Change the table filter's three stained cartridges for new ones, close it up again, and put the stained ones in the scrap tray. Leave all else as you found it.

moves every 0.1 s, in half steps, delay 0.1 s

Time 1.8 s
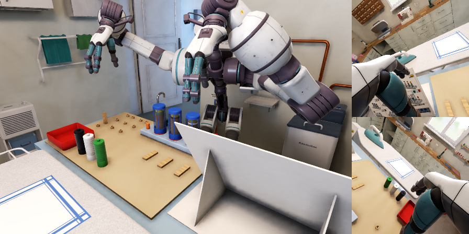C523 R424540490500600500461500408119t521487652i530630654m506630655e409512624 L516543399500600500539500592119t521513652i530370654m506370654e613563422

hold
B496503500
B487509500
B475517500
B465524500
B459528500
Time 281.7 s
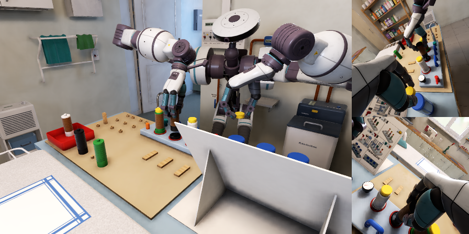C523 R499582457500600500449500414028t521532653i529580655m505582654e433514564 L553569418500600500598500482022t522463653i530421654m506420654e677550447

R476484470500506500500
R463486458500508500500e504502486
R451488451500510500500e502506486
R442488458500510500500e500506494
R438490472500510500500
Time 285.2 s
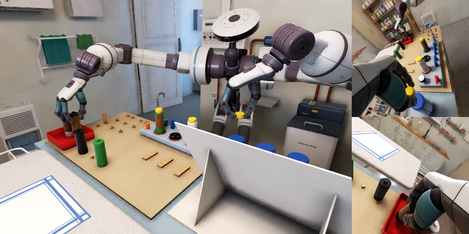C523 R390592468500600500436500423028t521532653i529579655m505582654e419540603 L553569418500600500598500481022t522463653i530421654m506420654e677550448

R499520502
R500512500
R500510500
R501508498
hold
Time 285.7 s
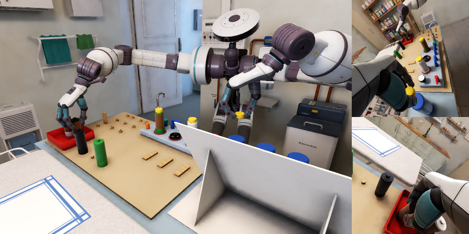C523 R390598468499600500436500423028t521532653i529579655m505582654e419542604 L553569418500600500598500482022t522463653i530421654m506420654e677550448

R502502501
hold
R500502500
Rt503519495i500487496m500494498
Rt501506499i500496499m500498500
Rt500499500i500501500m500501500
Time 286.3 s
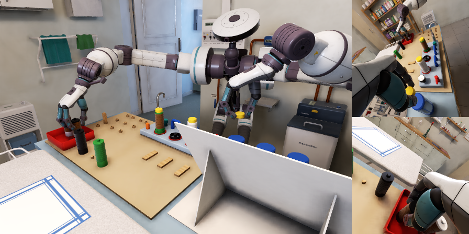C523 R390599468499600500436500423029t521532653i530580655m505583654e419542604 L553569418500600500598500482022t522463653i530421654m506420654e677550448

hold
Ri500501500m500501500
Rt500499500m500501500
Rt500497500i500503500m500503500
Rt500493500i500509500m501507500
Rt501491500i500513500m501510500
Rm501509500
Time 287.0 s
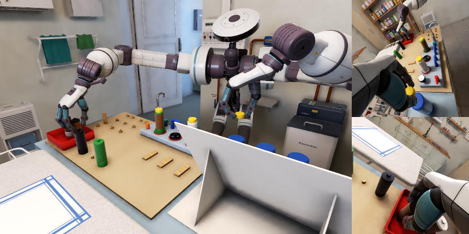C523 R390599468500600500436500423042t520526653i530588655m505589654e419542604 L553569418500600500598500482022t522463653i530421654m506420654e677550448

Rm500504500
R500500500
hold
R500494500
R500484500
R501472498
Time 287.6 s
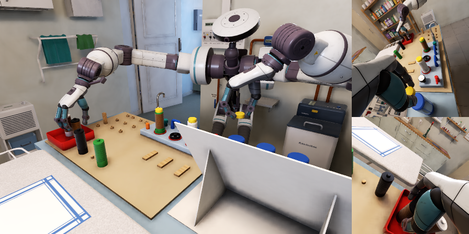C523 R390598468500600500436500423054t521521653i530595655m506595654e419542604 L553569418500600500598500482022t522463653i530421654m506420654e677550448

R501462498
R501458498
R502460496
R502462496
R504464495e501494492
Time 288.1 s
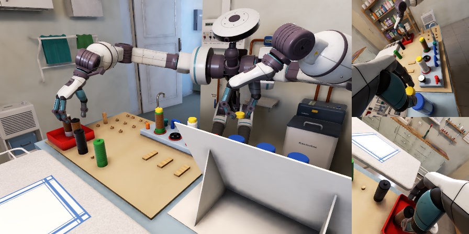C523 R391588467499600500436499423054t521521653i530595655m506595654e419539603 L553569418500600500598500482022t522463653i530421654m506420654e677550448

R510474487
R515484476501498498500
R523490460
R530498450500498500500
R531502446
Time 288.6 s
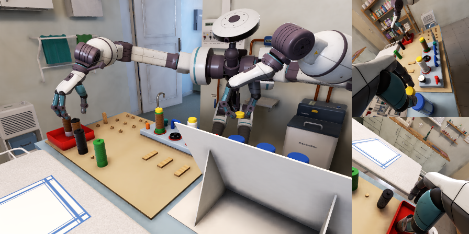C523 R395583461500600500437500423054t521521653i530595655m506595654e420536598 L553569418500600500598500482022t522463653i530421654m506420654e677550448

R529502447500498500500
R529500447500498500500
R528500449499498502500
R525506461e505498463
R517514475500498500500
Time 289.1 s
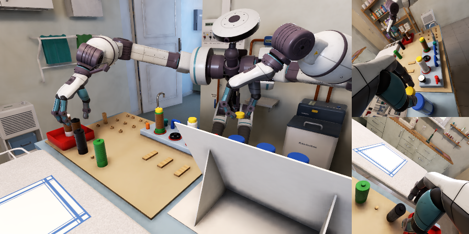C523 R403583446500600500438500421054t521521653i530595655m506595654e422531584 L553569418500600500598500482022t522463653i530421654m506420654e677550447

R508520486
R503526493
R503526497
R503528499
R500530500
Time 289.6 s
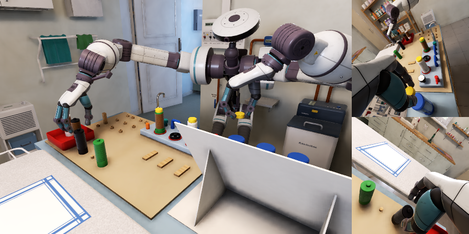C523 R405589443500600500439500421054t521521653i530595655m506595654e422532580 L553569418500600500598500481022t522463653i530421654m506420654e677550448

R497532501
R497532501
R498530499
R498524499
R500518500
